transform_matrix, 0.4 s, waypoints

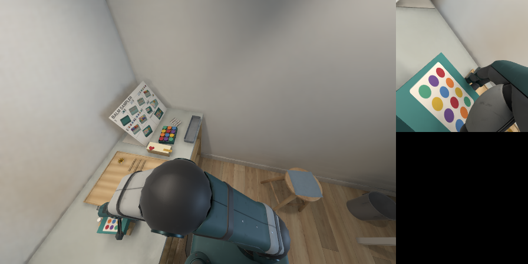R 51 556 122, 9 1 -100, -12 99 -1, 96, tips 15 -18 119, 21 111 121, 4 110 122. Base. Head 9 51. Camera 15 185 815, 62 10 -78, 16 -99 0
matrix: -0.989 -0.118 0.090 0.051 -0.119 0.993 0.005 0.556 -0.090 -0.006 -0.996 0.122; gripper: 0.096; thumb: 0.015 -0.018 0.119; index: 0.021 0.111 0.121; middle: 0.004 0.110 0.122
base: 0.000 0.000 0.000
head: 0.159 0.890

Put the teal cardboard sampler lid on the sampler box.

matrix: -0.989 -0.119 0.090 0.051 -0.119 0.993 0.006 0.556 -0.090 -0.005 -0.996 0.122; thumb: 0.014 -0.013 0.120; index: 0.021 0.102 0.124; middle: 0.004 0.104 0.123
base: 0.001 0.000 -0.067
